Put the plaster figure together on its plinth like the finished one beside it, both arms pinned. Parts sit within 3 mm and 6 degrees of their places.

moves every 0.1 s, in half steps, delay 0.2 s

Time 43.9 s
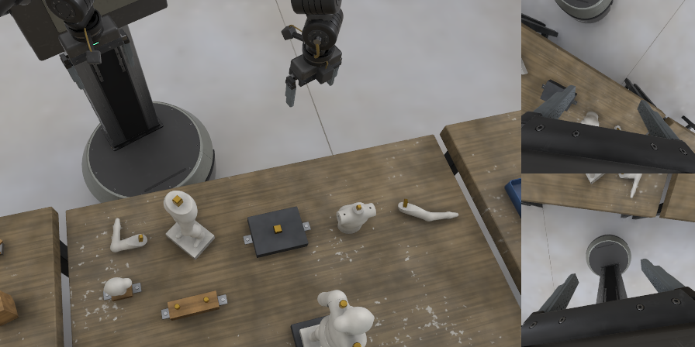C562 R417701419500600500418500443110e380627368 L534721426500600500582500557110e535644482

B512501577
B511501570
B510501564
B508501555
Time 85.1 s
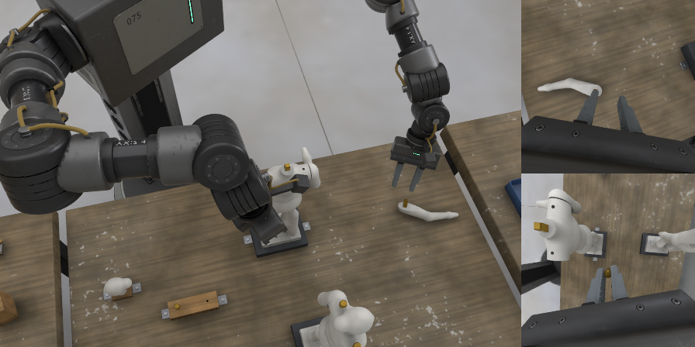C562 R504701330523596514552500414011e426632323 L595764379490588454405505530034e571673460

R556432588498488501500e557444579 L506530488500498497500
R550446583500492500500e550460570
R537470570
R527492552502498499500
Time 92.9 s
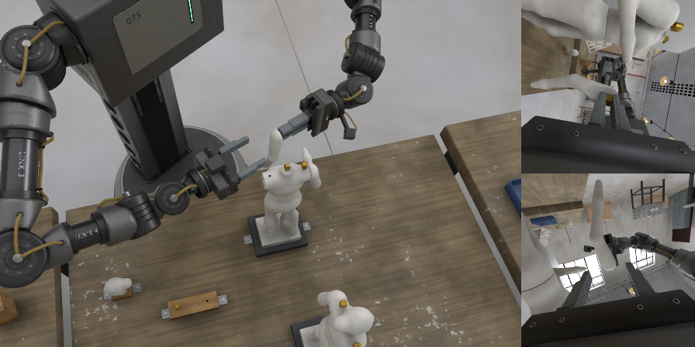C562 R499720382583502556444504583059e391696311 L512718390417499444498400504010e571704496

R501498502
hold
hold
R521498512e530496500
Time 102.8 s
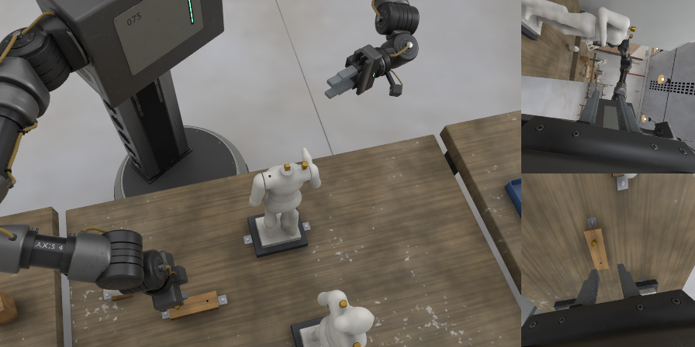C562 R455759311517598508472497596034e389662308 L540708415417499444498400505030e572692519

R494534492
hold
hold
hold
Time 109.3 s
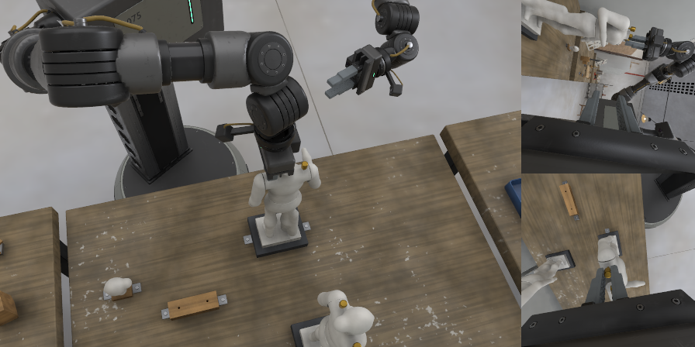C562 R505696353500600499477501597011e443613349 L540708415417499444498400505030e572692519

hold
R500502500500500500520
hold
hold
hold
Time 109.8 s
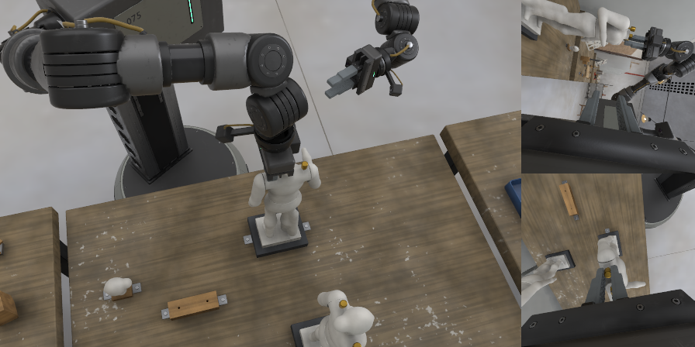C562 R505696353500600499477501597015e443613348 L540708415417499444498400505030e572692519

R498488501
R498470501
R493460498
R485464494
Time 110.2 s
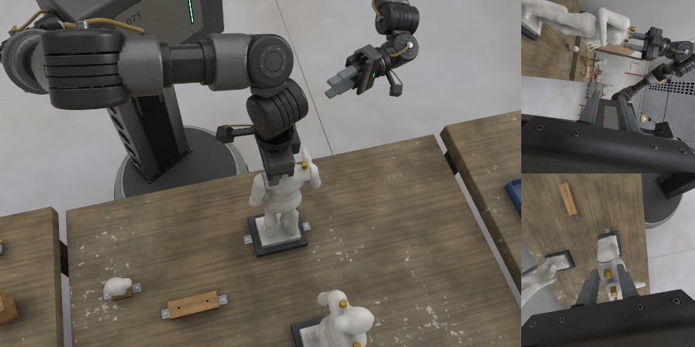C562 R505697353499600499477501597031e443613348 L540708415417499444498400505030e572692519

R465486484500500500537
R441516472
R417546460
R400566453
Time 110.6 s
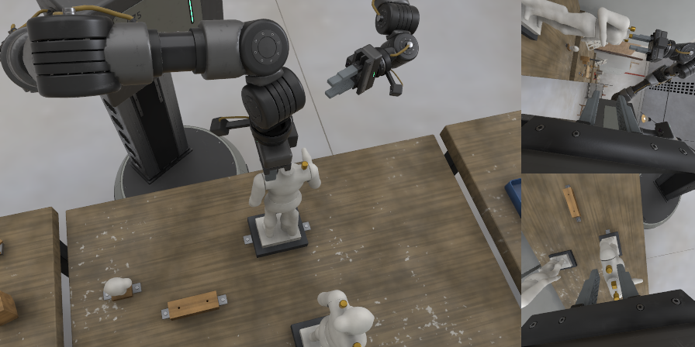C562 R503690353500600499477501597031e439610349 L540708415417499444498400505030e572692519

R393578451
R391584452e416540425
R395586454e419542433
R396586455e421546439
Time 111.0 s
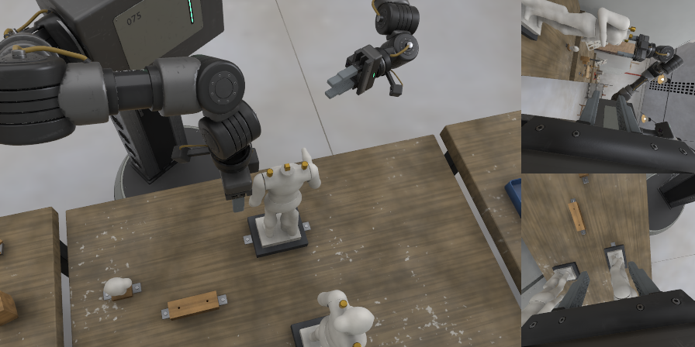C562 R485701344500600499477501597068e425614334 L540708415417499444498400505030e572692519

R398584457503502500500e419552443
R395586457e414568442
R392586456e405582444
R392588456
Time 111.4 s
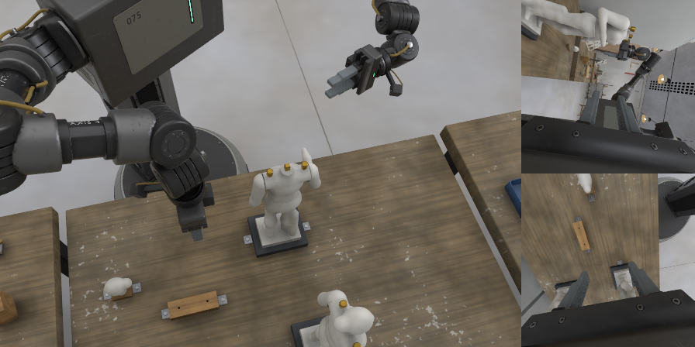C562 R467716337500600499477501597068e409623322 L540708415417499444498400505030e572692519

R392588459
R394586462e397588470
R394588462500500500500
R394588462
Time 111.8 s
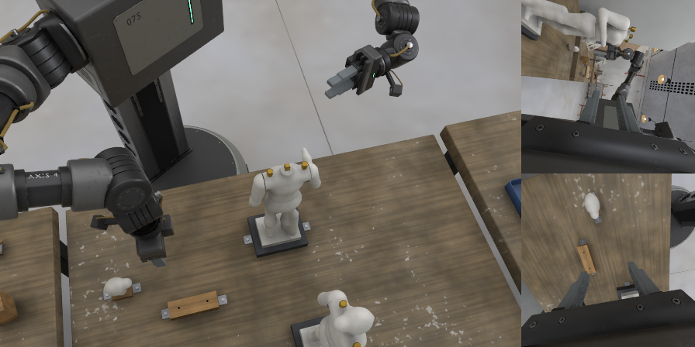C562 R444735327500600500477500597068e391639313 L540708415417499444498400505030e572692519

R402586463e398584501
R413580471e410578507
R436568478e434568509
R462554486
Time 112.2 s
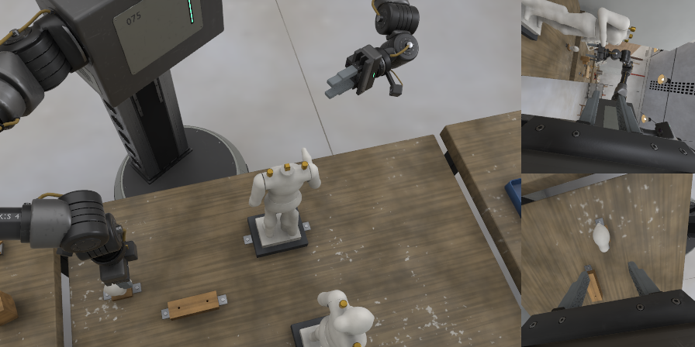C562 R423752320500600501477499597068e370656311 L540708415417499444498400505030e572692519

R482538493
R496518498
hold
hold
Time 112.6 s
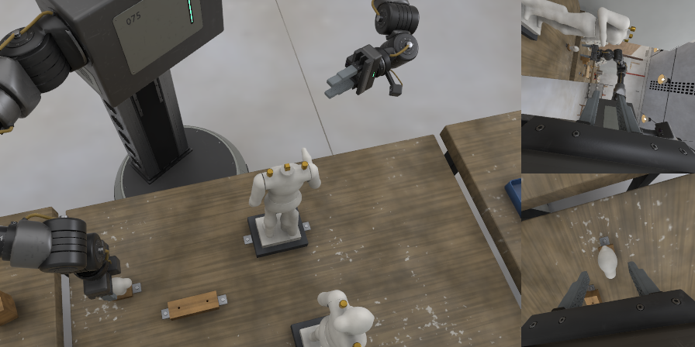C562 R414763317500600501477499597068e361666312 L540708415417499444498400505030e572692519

hold
hold
R502528499
R500556497499500498493e506538495
R499568498e508548497 Le498502501
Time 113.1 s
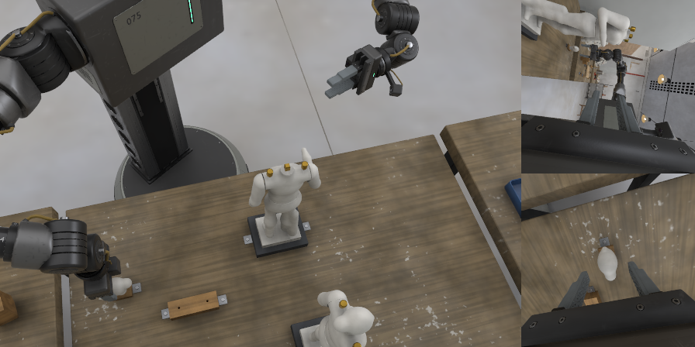C562 R414764317500600500477500597068e361666312 L540708415417499444498400505030e572692519

R499556498499500498486
R500536500
R500522500500500500476
hold
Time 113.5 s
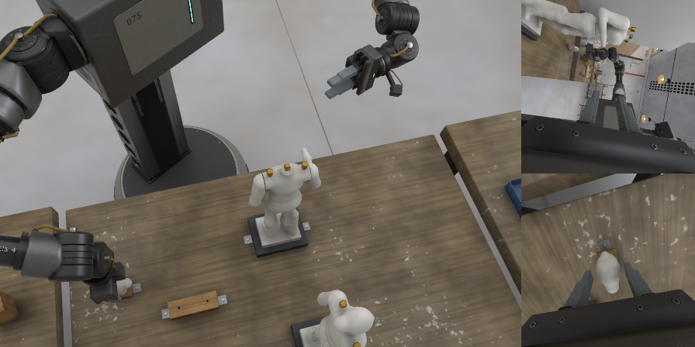C562 R414775317500600500477500597054e363673311 L540708415417499444498400505030e571692519

hold
hold
R500500500
R498482501
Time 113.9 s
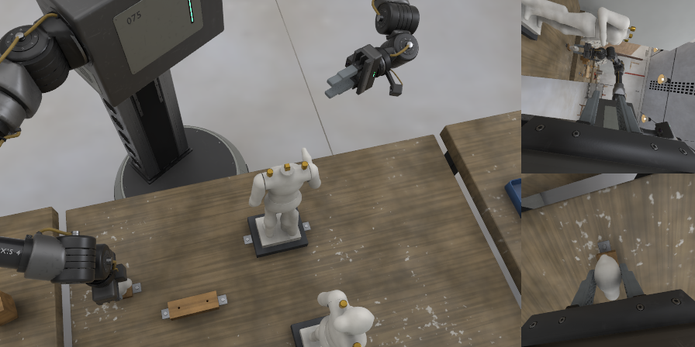C562 R414777317500600500477500597041e363674311 L540708415417499444498400505030e572692519

R501460502
R511428504500502500500
R521404512500508500500
R540386520500518500500
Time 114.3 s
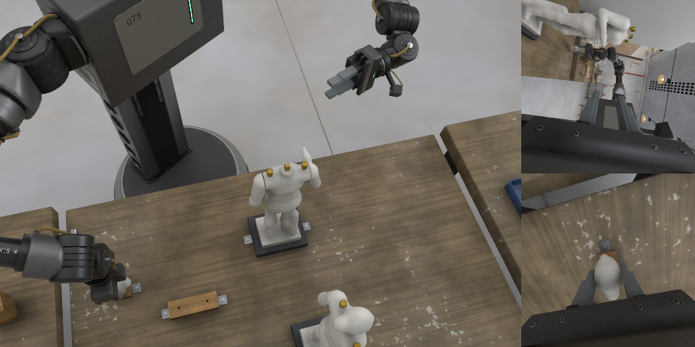C562 R414774317500600500477500597041e362673312 L540708415417499444498400505030e572692519

R554382525498530501500e544432492
R564382529500540503500e567412492
R568382531501544502500e573396500
R571386534501546502500e573394507
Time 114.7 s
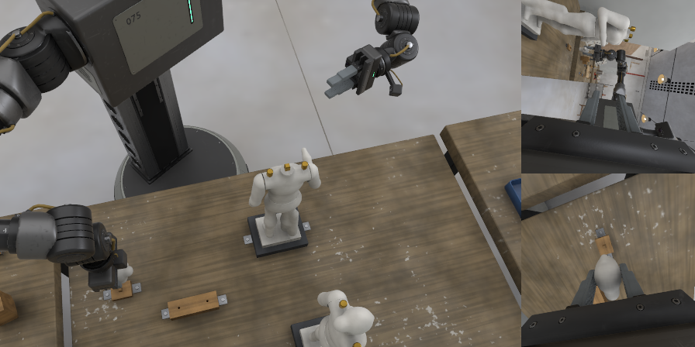C562 R421754320501600500488501599041e365664311 L540708415417499444498400505030e572692519

R574386535500548500500e576390518
R576392535500548500500e576394525
R582394536500548500500e576402531
R585398536500548500500e575416533
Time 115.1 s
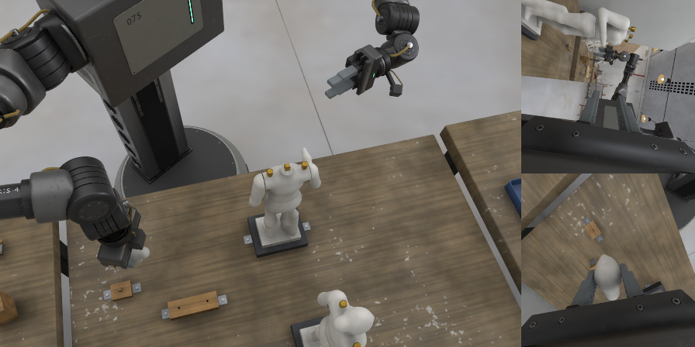C562 R434733326500600499518501598041e378644312 L540708415417499444498400505030e571692519

R588400537500548500500e575410546
R589404538502546499500e574414552
R592406539502546499500e577424555
R593410540500546500500e578440554
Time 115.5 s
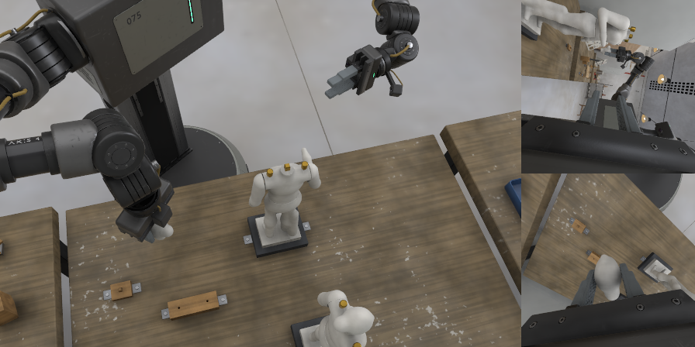C562 R450713333500600499548501587041e393626319 L540708415417499444498400505030e572692519

R596414541500546500500e581436567
R600420543500548500500e584440575
R605422543500548500500e588450577
R609432545500546500500e591460584
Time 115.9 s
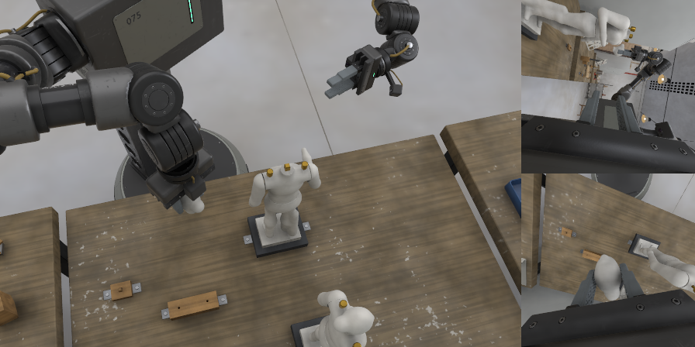C562 R468695340500600499573501568041e408612330 L540708415417499444498400505030e571692519

R614440545499546498500e596468591
R617454542499542498500e602484589
R617470542499536498500e605504583
R604496535502524499500
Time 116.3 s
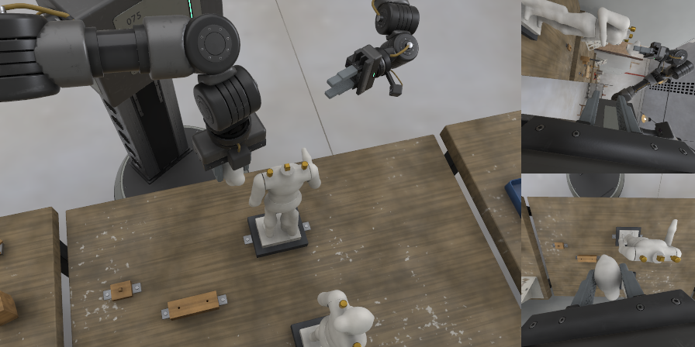C562 R489681348499600500591501542041e426603346 L540708415417499444498400505030e571692519

R585518526500514500500
R551532514500506500500
R524534505499502498500
R504522499
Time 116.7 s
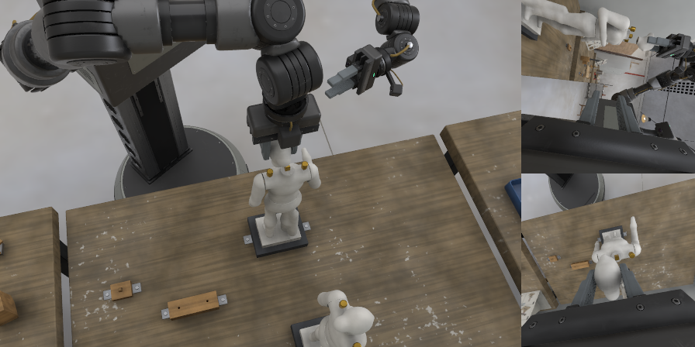C562 R508678355499600500597501525041e446606360 L540708415417499444498400505030e572692519

hold
hold
hold
hold
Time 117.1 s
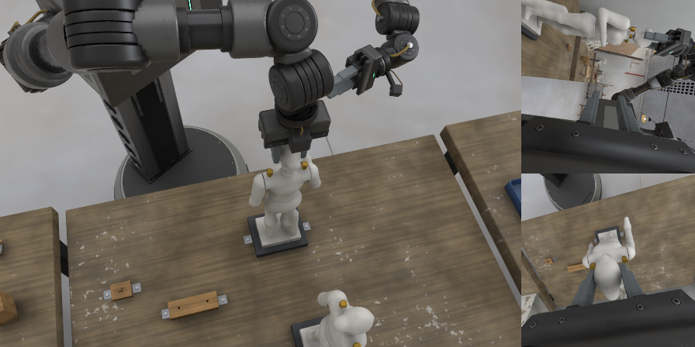C562 R513684356500600499597500524041e449609360 L540708415417499444498400505030e571692519

R498500501
R498502501500502500500
R500504503
R500506503
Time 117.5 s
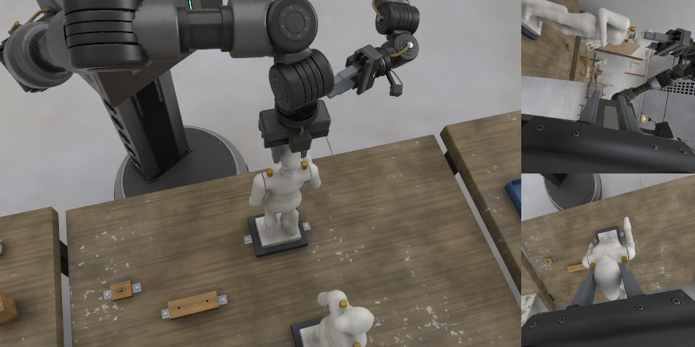C562 R513684356500600499597501524041e449609360 L540708415417499444498400505030e571692519

R501508502
R500510500
R498512501
R498512501
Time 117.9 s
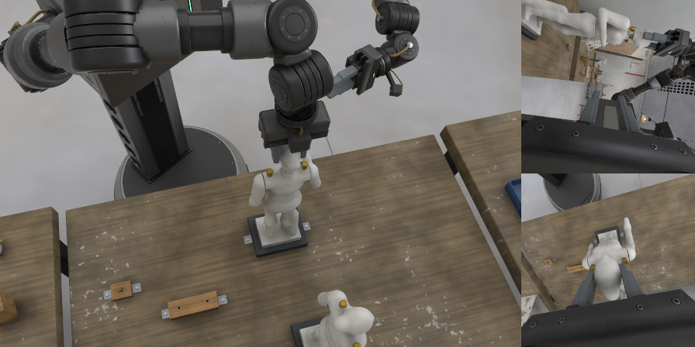C562 R513685357500600499597501523041e449610359 L540708415417499444498400505030e571692519

R500512500
R500512500
R498512501
hold
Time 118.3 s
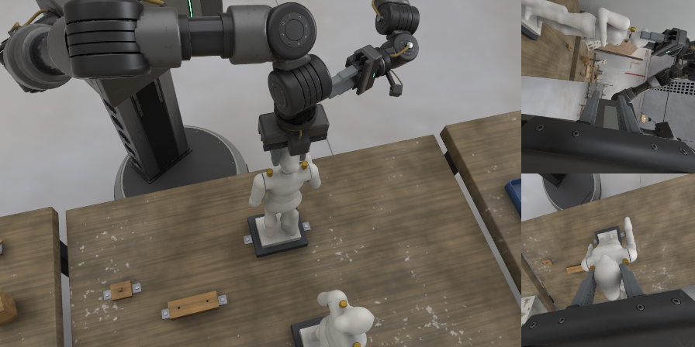C562 R513687357500600499597501523041e449611358 L540708415417499444498400505030e572692519

hold
R500500500 B500500500
hold
hold
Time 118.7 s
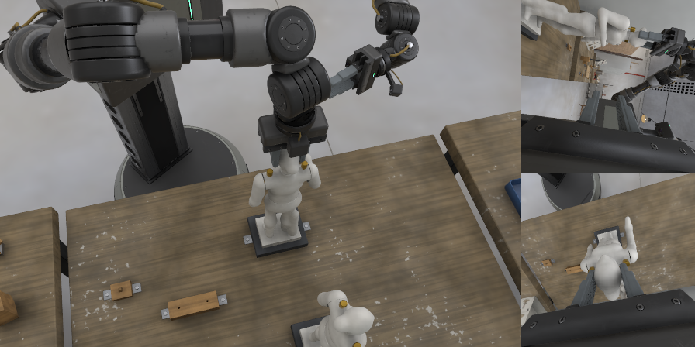C562 R513688357500600499597500523041e449612357 L540708415417499444498400505030e571692519

hold
R500500500500500500520
hold
hold
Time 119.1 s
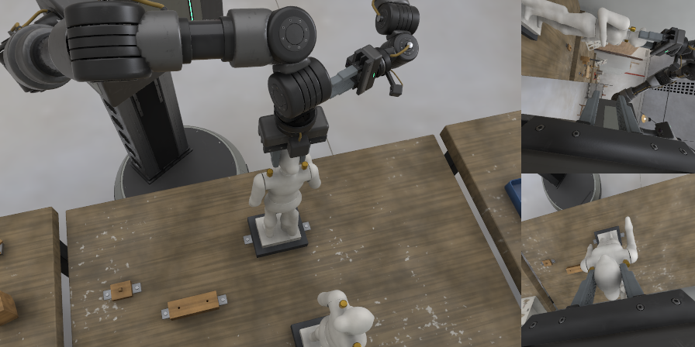C562 R513688357500600499597501523041e449612357 L540708415417499444498400505030e572692519

hold
hold
R498486501
R498472501
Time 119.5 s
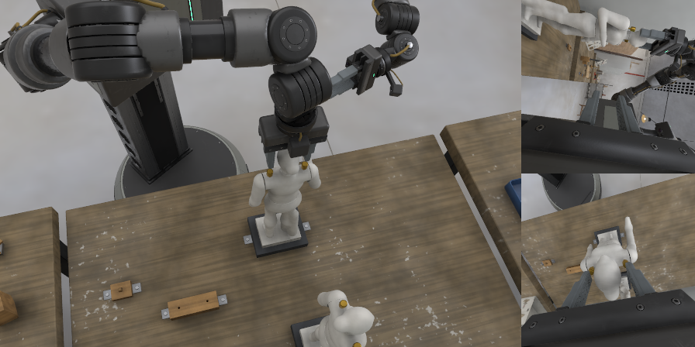C562 R513688357499600499597501523061e449612357 L540708415417499444498400505030e571692519

R498452501
R498440501
R491436504e486460541
R482446509e476460531
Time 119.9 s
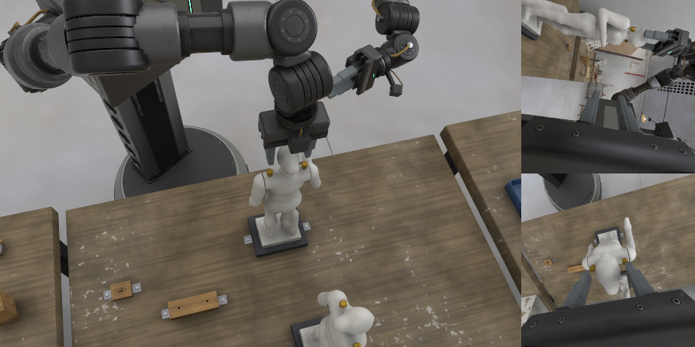C562 R513685357500600499597501523061e449610359 L540708415417499444498400505030e571692519

R456458521e452458503
R430468533e432462476
R414482539e423468461
R414494542
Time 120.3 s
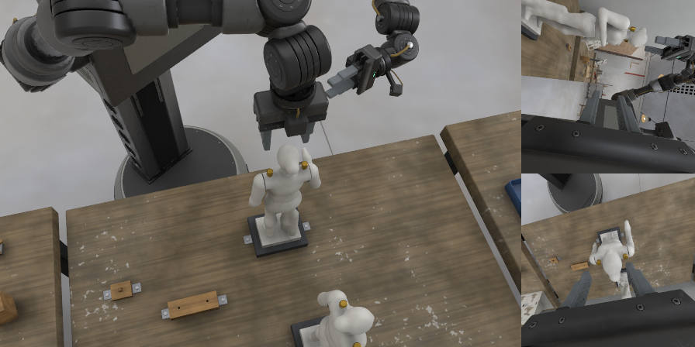C562 R510673359500600499597501523061e444602365 L540708415417499444498400505030e572692519

R432502536
R452504529
R476502518
hold
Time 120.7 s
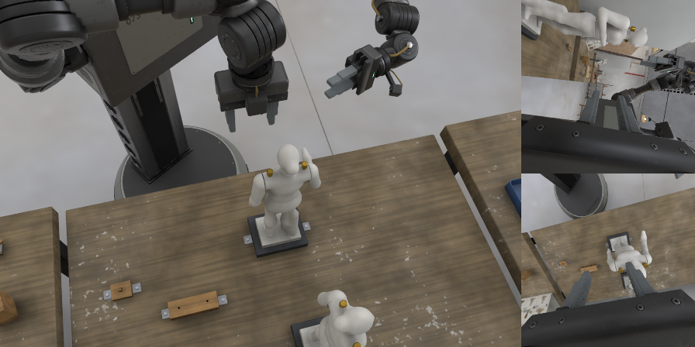C562 R494671366500600499597500523061e430597357 L540708415417499444498400505030e572692519

R498500501
hold
hold
hold
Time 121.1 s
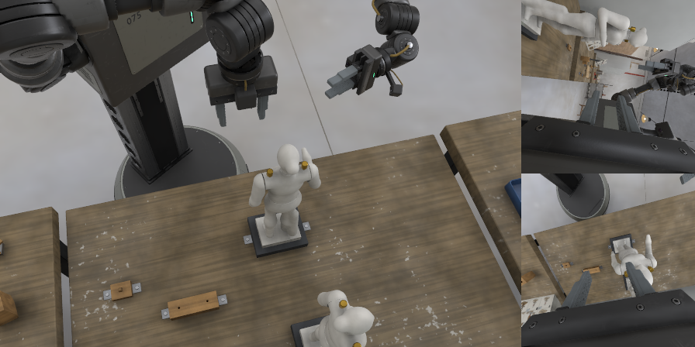C562 R491671369500600499597500523061e428597356 L540708415417499444498400505030e572692519

hold
hold
hold
hold
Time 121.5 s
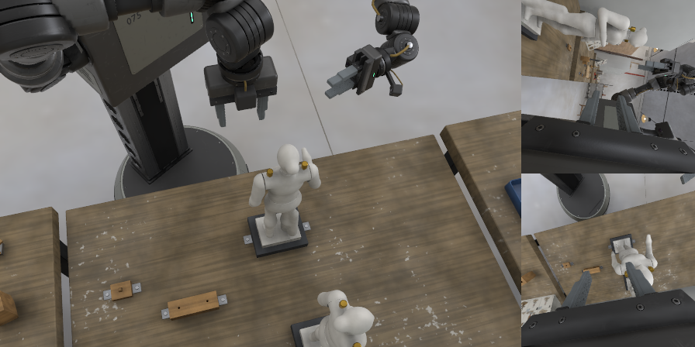C562 R491671369500600499597501523061e428597356 L540708415417499444498400505030e572692519

hold
hold
hold
hold
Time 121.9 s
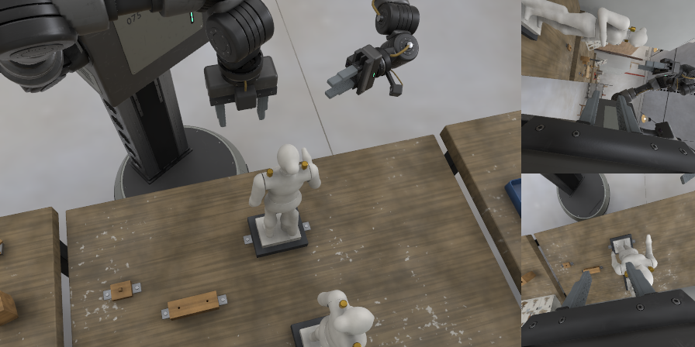C562 R491671369500600499597501523061e428597356 L540708415417499444498400505030e572692519

done
